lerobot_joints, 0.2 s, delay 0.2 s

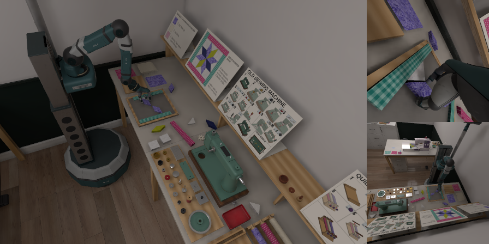R joints 18 53 134 -47 -26, 447 -128 24, 1 -28 -96, 100 4 0, 23, tips 15 20 124, 15 73 125, 6 44 69. Torso joints 687. Base. Camera 97 -1354 1247, 32 58 -75, 91 -42 7
{"j1.pos": 18.1, "j2.pos": 53.0, "j3.pos": 134.3, "j4.pos": -47.3, "j5.pos": -26.1, "grip.pos": 24, "thumb_x.pos": 15.3, "thumb_y.pos": 19.9, "thumb_z.pos": 124.5, "index_x.pos": 15.0, "index_y.pos": 72.7, "index_z.pos": 125.5, "middle_x.pos": 6.2, "middle_y.pos": 43.9, "middle_z.pos": 68.9, "t1.pos": 686.8, "forward.pos": 0.0, "left.pos": 0.0, "turn_left.pos": 0.0}

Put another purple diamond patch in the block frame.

{"j1.pos": 17.8, "j2.pos": 52.8, "j3.pos": 134.2, "j4.pos": -47.0, "j5.pos": -25.9, "grip.pos": 9, "thumb_x.pos": 15.4, "thumb_y.pos": 24.4, "thumb_z.pos": 123.5, "index_x.pos": 15.3, "index_y.pos": 68.2, "index_z.pos": 124.3, "middle_x.pos": 6.2, "middle_y.pos": 43.9, "middle_z.pos": 68.8, "t1.pos": 686.8, "forward.pos": 0.0, "left.pos": 0.0, "turn_left.pos": 0.0}
